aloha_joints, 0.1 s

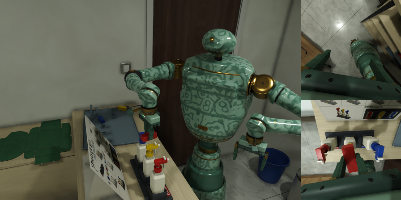R joints 93 25 -83 84 130 -120 125, 512 -117 1114, -2 -1 -100, -42 -91 1, 27. L joints 45 74 -60 143 103 -108 101, 270 282 991, 0 0 -100, 0 -100 0, 110. Torso joints 409. Base. Camera 1215 376 1694, -74 -52 -42, -58 82 1
[0.782, 1.290, -1.054, 2.504, 1.794, -1.891, 1.763, 1.00, 1.631, 0.430, -1.450, 1.458, 2.275, -2.099, 2.175, 0.25, 0.409, 0.000, 0.000, 0.000]

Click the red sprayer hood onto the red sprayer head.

[0.782, 1.290, -1.053, 2.503, 1.793, -1.889, 1.761, 1.00, 1.646, 0.239, -1.460, 1.205, 2.233, -2.069, 2.182, 0.16, 0.409, 0.000, 0.000, 0.000]
